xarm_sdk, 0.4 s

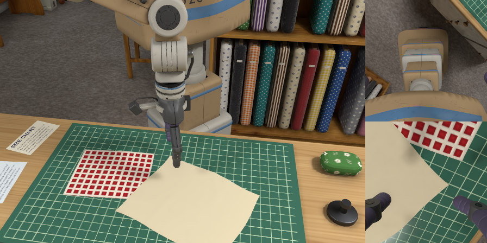R 399 -343 64, 0 0 -100, -91 41 0, 70, tips 0 -48 146, 0 39 147. L 282 -38 358, 0 0 -100, 0 -100 0, 126, tips 0 75 146, 0 -74 147. Camera 899 -666 598, -65 46 -61, 58 81 -1
right.set_servo_cartesian([399.3, -342.6, 64.2, 179.8, -0.2, -114.3])
right.set_gripper_position(473)
right.move_thumb(0.0, -48.2, 146.2)
right.move_index(0.0, 38.5, 146.8)
left.set_servo_cartesian([281.6, -38.1, 357.6, -179.9, 0.1, -0.1])
left.set_gripper_position(850)
left.move_thumb(0.0, 74.6, 146.0)
left.move_index(0.0, -74.1, 146.5)

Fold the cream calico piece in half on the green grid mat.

right.set_servo_cartesian([396.0, -341.5, 42.3, 179.9, -0.1, -114.3])
right.set_gripper_position(265)
right.move_thumb(0.0, -32.1, 146.2)
right.move_index(0.0, 19.7, 146.9)
left.set_servo_cartesian([281.5, -38.0, 357.6, -180.0, 0.0, -0.1])
